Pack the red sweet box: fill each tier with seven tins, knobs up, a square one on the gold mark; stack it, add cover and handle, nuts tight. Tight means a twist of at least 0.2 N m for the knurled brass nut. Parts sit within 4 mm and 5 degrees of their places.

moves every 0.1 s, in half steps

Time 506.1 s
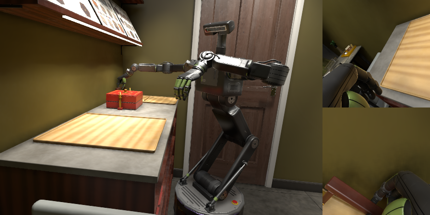C512 R409563711490599502404489525008t519530624i519561626m507545563r490543556l478542551e513516699 L521541473484598485574521564025t515473624i521434625m504433626r488434622l473431609e617511462

R504480499
R506478497
R509478496
R514478497t500524491
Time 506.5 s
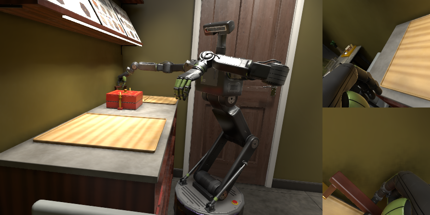C512 R410559711490599503404489525008t521531624i519561626m507545563r490543556l478542551e514515700 L520541472484598485574521564025t515473624i521434625m504433626r488434622l473431609e617511462

R518476499
R522474498
R524474496500498500500
R524474496
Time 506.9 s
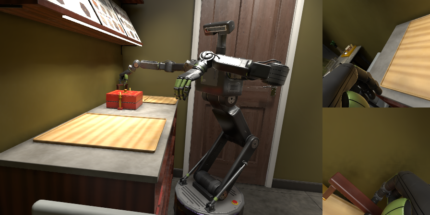C512 R414555711490599503404489524008t521531624i519561626m507545563r490543556l478542551e518513703 L521541473484598485574522564025t515473624i521434625m504433626r488434622l473431609e617511462

R526476497
R528478495
R530478495500498500500
R530478495
